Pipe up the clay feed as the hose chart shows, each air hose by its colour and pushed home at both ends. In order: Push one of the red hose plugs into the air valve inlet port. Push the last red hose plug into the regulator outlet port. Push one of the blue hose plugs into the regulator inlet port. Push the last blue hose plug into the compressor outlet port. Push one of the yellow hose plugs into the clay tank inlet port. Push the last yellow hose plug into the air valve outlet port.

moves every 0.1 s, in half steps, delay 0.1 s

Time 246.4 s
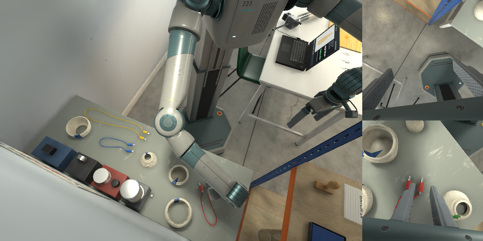C561 R545735293488594532594500535031e495646329 L641677347500600500404500472128e713614392

R499520504
R497544505
R496570507500502500500
R497580505
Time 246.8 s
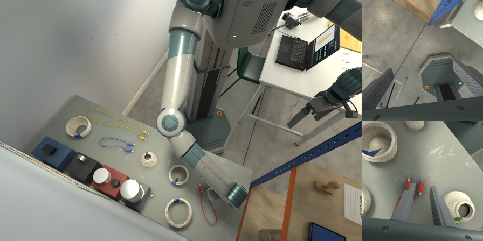C561 R545739293488594532594500535031e497647330 L641677348500600500404500472128e713614392

R497574505500502500500
R497562503
R497548503
R499540504
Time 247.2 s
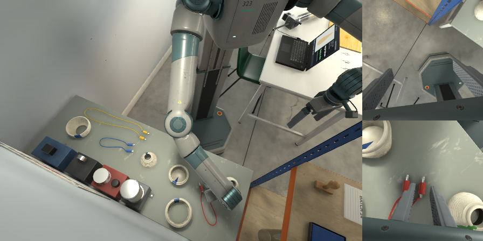C561 R545752293488594533594500533031e503652332 L641677347500600500404500472128e713614392

R497526503
R500512502
hold
hold
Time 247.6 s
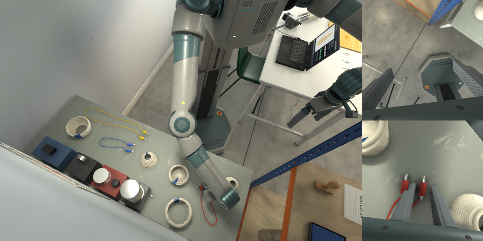C561 R544756294488594533594500533031e507655333 L641677347500600500404500472128e713614392

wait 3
R497496503
hold
hold
R498498501
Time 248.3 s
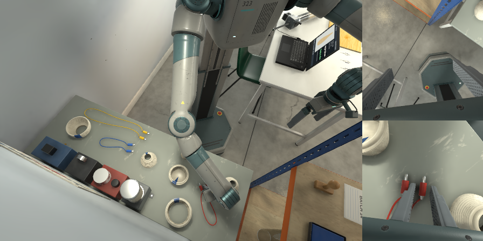C561 R544756294488594532594500533031e506655333 L641677347500600500404500472128e713614392

hold
hold
R500498502500500500469
hold
hold
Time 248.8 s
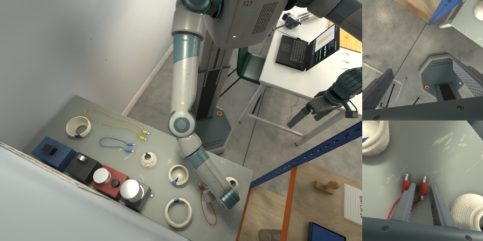C561 R544756293488594532594500533020e507655333 L641677347500600500404500472128e713614392

hold
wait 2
R499480504
R499464504e480482491
R498444501498502500500
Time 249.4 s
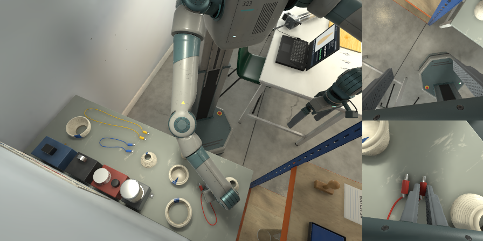C561 R544756294488594533594500534014e506655333 L641677347500600500404500472128e713614392

R499436504500504498500
R499430504501514496500
R501426504501526494500
R501416504500534494500
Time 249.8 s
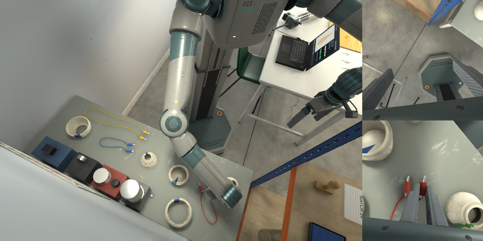C561 R544746294490594532595500531014e498650332 L641677347500600500404500472128e713614392

R501404504500540494500
R501390504500544492500
R501380504498548491500
R501378502499558489500
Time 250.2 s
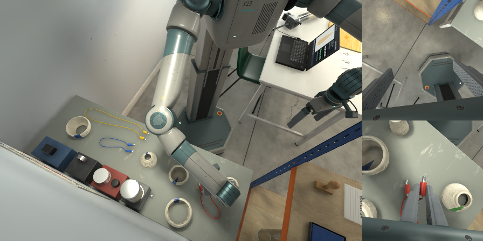C561 R545730294501595532600496509014e486646332 L641677347500600500404500472128e713614392

R501378502497566489500e416464516
R500382500495576488500e414466522
R500384500493580488500e413466526
R500386498491582487500
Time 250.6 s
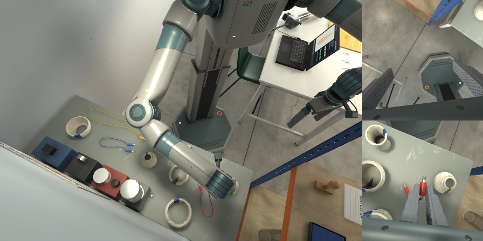C561 R545710294518595525595490472014e470640335 L641677347500600500404500472128e713614392

R501390496490580489500
R499396496492576492500
R499406496492570492500
R498414493492566490500
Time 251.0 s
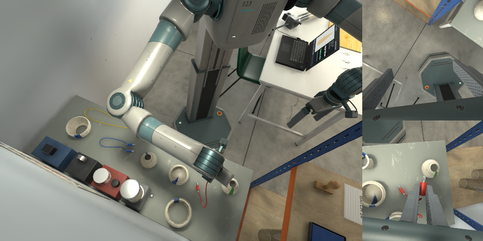C561 R545691293532595507570481432014e456634340 L641677348500600500404500472128e713614392

R498420491492564490500
R498422491492564490500
R498424491492562490500
R498432491492558490500
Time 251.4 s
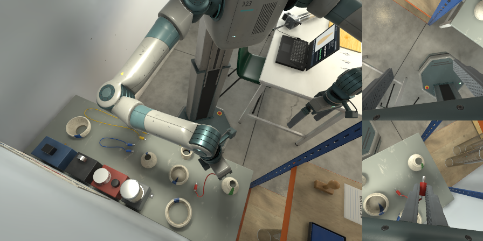C561 R544676291536593489537474411014e449630343 L641677347500600500404500472128e713614392

R498438491493552488500
R500442492493550486500
R501438490492550482500
R499430489491552479500
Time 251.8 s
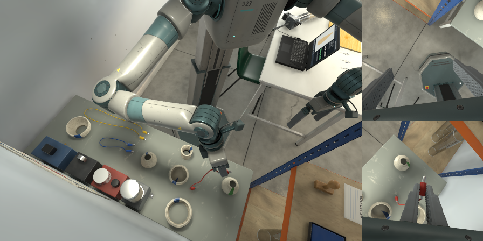C561 R544665289536589472504469405014e446628344 L641677347500600500404500472128e713614392

R497424487489554477500
R497428489489552479500
R496434491488548481500
R498444493489540485500
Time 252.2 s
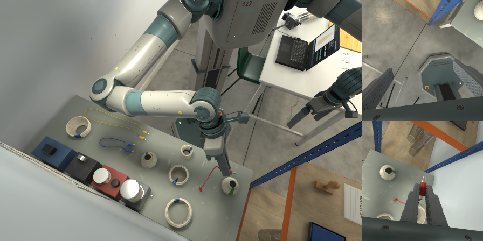C561 R543653286535582456470465411014e445627345 L641677347500600500404500472128e713614392

R498448493491534487500
R497450495491532487500
R497448497491532487500
R497452497490528489500
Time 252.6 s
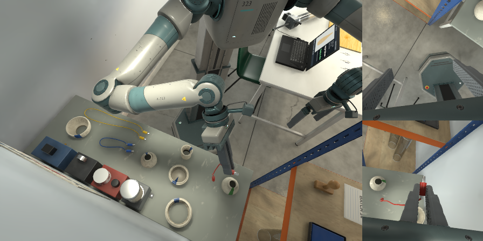C561 R543644285531577444448464423014e447627343 L641677347500600500404500472128e713614392

R496462499492522492500
R498476500495514495500
hold
hold
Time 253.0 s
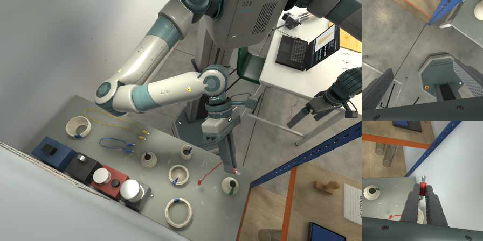C561 R542638284526572436435464433014e450627341 L641677347500600500404500472128e713614392

hold
hold
hold
hold
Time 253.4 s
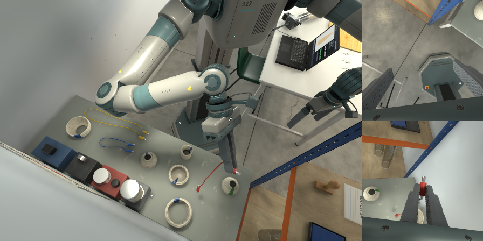C561 R542637284526572435435464433014e450627341 L641677347500600500404500472128e713614392

R501500504
hold
hold
hold
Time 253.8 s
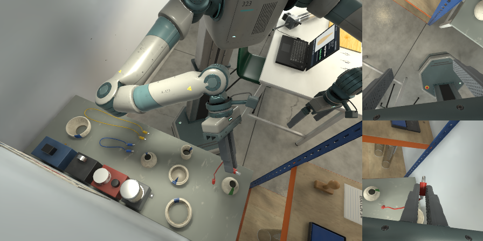C561 R542638284526572436435464433014e450627341 L641677347500600500404500472128e713614392

hold
B499499499
B493495496
B482486491
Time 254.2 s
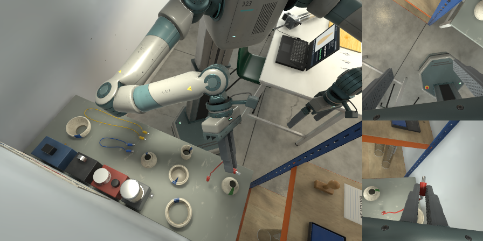C561 R542638284526572436435464433014e450628341 L641677347500600500404500472128e713614392

B469477485
B459470480
R483494510 B453467476
B451465475
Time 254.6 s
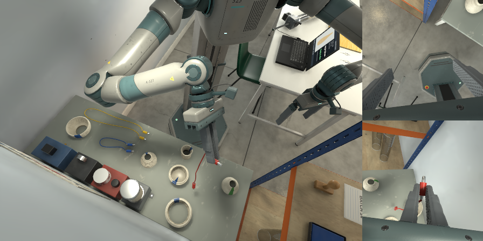C561 R525638293523572435432464436014e434627355 L626678353499600501403500476128e699614395

B453466476
B458470479
B467476483
B479484488
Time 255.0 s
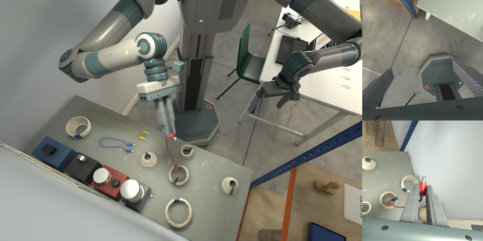C561 R493637313519572433428464441014e409628379 L598677365500600500401501483128e676614401

B491493494
hold
hold
hold
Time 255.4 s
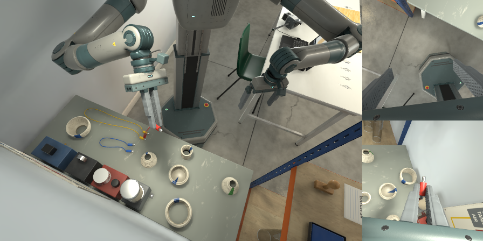C561 R485638318518572433426464442014e402628386 L591677368500600500401500485128e669615403

hold
hold
hold
hold
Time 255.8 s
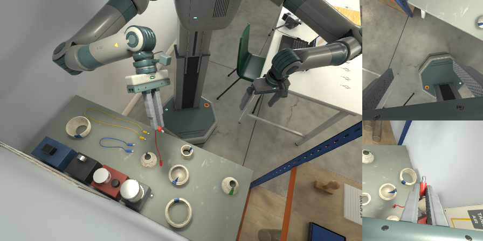C561 R486637318517572433427464443014e402627387 L592677368500600500401500485128e669614402

hold
hold
hold
hold
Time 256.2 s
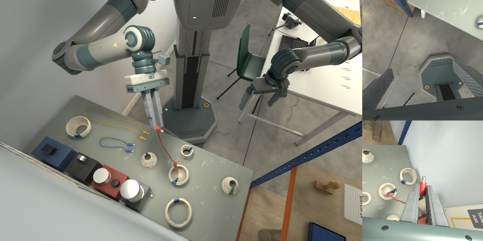C561 R486638318517572433427464442014e402628387 L592678368500600500401500485128e669614402

hold
hold
hold
R485498500500498500500
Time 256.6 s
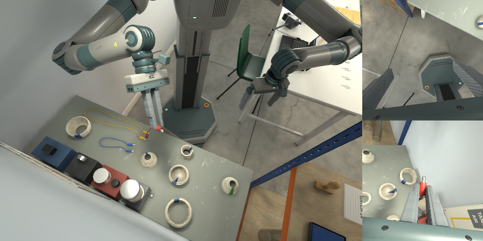C561 R485637318518572433427464443014e402627387 L592677368500600500401500485128e669614402

R471498501
R450498502500496500500
R441498506500494500500
R433496504500494500500
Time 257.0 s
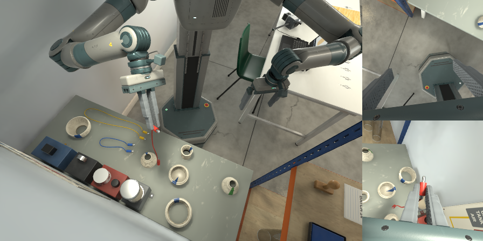C561 R481638318518572433427464442014e398626390 L592678368500600500401500485128e669614402

R429498503500494500500
R417504502500492498500
R409514502502492499500
R409530502504492499500
